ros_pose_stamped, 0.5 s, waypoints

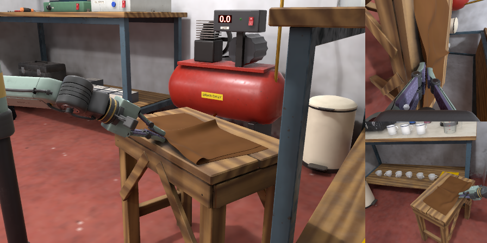R 361 -446 503, 31 -79 -53, 19 -50 85, 2. Camera -510 -348 808, 94 -18 -30, -19 -98 0
pose: {position: {x: 0.3615, y: -0.4462, z: 0.5027}, orientation: {x: 0.860, y: 0.161, z: 0.091, w: 0.476}}
gripper: {position: 0.0025}

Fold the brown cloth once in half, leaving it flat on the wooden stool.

pose: {position: {x: 0.3603, y: -0.4445, z: 0.5054}, orientation: {x: 0.860, y: 0.160, z: 0.091, w: 0.476}}
gripper: {position: 0.0226}
